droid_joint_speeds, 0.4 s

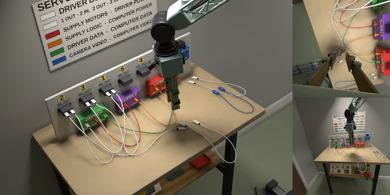R joints 43 28 97 -1 58 159, 567 -500 164, -6 3 -100, -36 -93 -1, 42. Torso joints 61. Base. Camera 1314 474 1198, -41 -65 -64, -81 59 -8

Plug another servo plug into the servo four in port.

[0.00, 0.02, 0.06, 0.00, -0.07, 0.06, 0.76, 0.000, 0.000, -0.001, 0.000]
